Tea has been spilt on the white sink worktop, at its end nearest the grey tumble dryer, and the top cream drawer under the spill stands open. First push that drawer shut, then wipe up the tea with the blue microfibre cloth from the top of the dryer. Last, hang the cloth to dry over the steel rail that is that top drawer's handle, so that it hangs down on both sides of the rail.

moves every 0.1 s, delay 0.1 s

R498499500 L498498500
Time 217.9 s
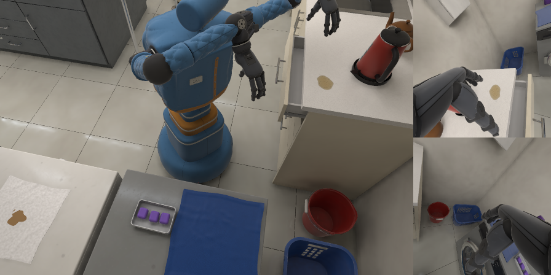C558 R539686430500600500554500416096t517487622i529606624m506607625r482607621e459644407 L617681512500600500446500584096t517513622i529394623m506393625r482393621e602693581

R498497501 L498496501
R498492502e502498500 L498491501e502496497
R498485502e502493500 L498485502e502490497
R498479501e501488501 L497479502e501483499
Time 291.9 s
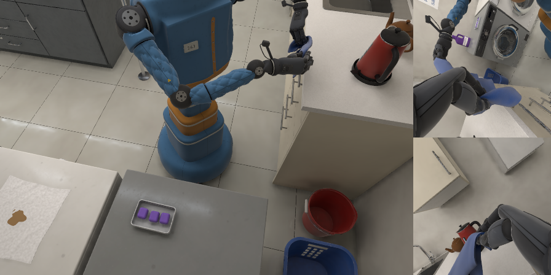C558 R595680464566519573575480437000t517536625i524551625m506552626r487548621e473694422 L608711523544587477546501589004t517469625i524449625m506448626r487451622e565633612

hold
hold
hold
hold
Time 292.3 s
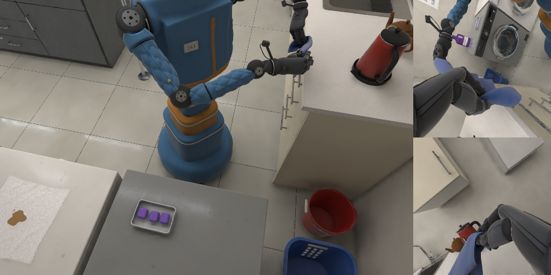C558 R595680464566519573575480437000t517536625i524551625m506552626r487548621e473694422 L608711523544587477546501589004t517469625i524449625m506448626r487451622e565633612

hold
hold
hold
hold
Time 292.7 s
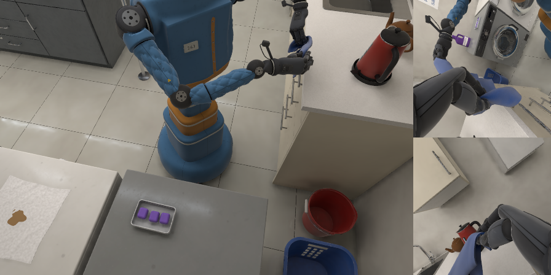C558 R595680464566519573575480437000t517536625i524551625m506552626r487548621e473694422 L608711523544587477546501589004t517469625i524449625m506448626r487451622e565633612

hold
hold
hold
hold
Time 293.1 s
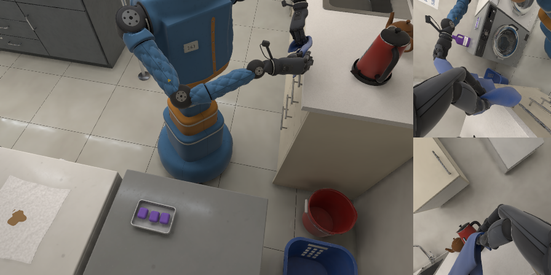C558 R595680464566519573575480437000t517536625i524551625m506552626r487548621e473694422 L608711523544587477546501589004t517469625i524449625m506448626r487451622e565633612

hold
hold
hold
hold
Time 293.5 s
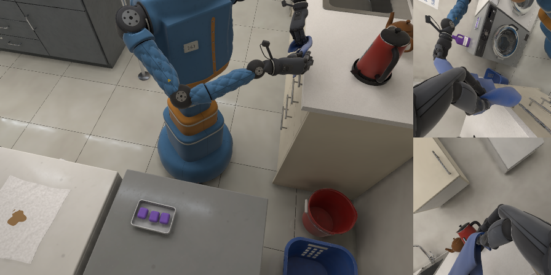C558 R595680464566519573575480437000t517536625i524551625m506552626r487548621e473694422 L608711523544587477546501589004t517469625i524449625m506448626r487451622e565633612

hold
hold
hold
hold
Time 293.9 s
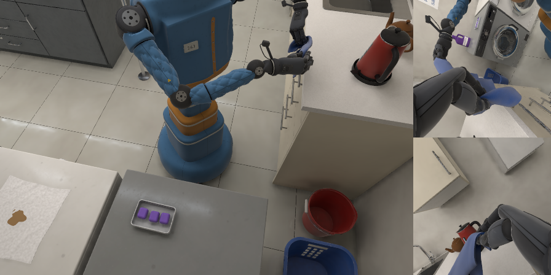C558 R595680464566519573575480437000t517536625i524551625m506552626r487548621e473694422 L608711523544587477546501589004t517469625i524449625m506448626r487451622e565633612

hold
Rm500492496
hold
hold
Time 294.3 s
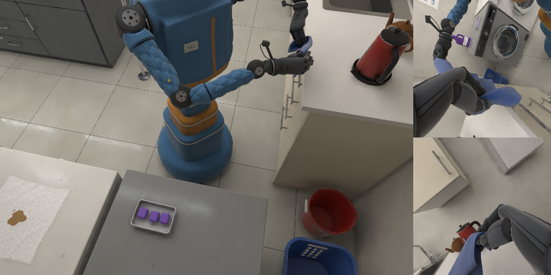C558 R595680464566519573575480437000t517536625i524551625m506552626r487548621e473694422 L608711523544587477546501589004t517469625i524449625m506448626r487451622e565633612

hold
hold
hold
hold
